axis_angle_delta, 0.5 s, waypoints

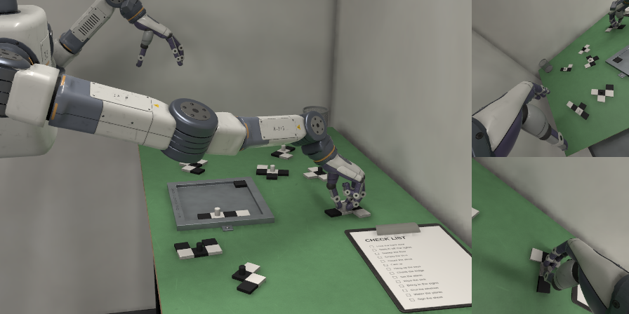R 776 -51 823, 0 0 -100, 100 -6 0, 6, tips 15 36 123, 24 57 125, 6 57 125, -10 40 61, -21 40 55. L 394 465 1073, 0 0 -100, -100 0 0, 96, tips 15 12 123, 21 -106 124, 4 -106 125, -13 -107 122, -28 -104 102. Base. Camera 265 -1307 1432, 18 92 -35, 98 -20 0

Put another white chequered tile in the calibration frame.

right position: 0.0 0.0 1.2; gripper: 0.0; thumb: 0.0 0.5 -0.2; index: 0.0 -0.2 -0.1; middle: 0.0 -0.3 -0.1; ring: 0.0 0.1 -0.3; little: 0.0 0.1 -0.3
base: 0.0 0.0 0.0
